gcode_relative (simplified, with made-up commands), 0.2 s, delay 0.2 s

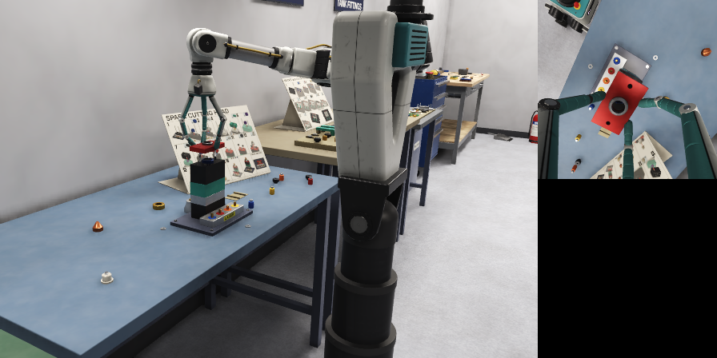R 612 -286 234, 0 0 -100, 100 0 0, 54, tips 0 -48 199, 20 15 198, -22 15 198. Base. Camera -237 823 548, 47 -84 -29, -87 -49 3

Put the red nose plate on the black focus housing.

G91 G1 X0.0 Y0.5 Z-5.5 A0.0 B0.3 C0.0 S38.3
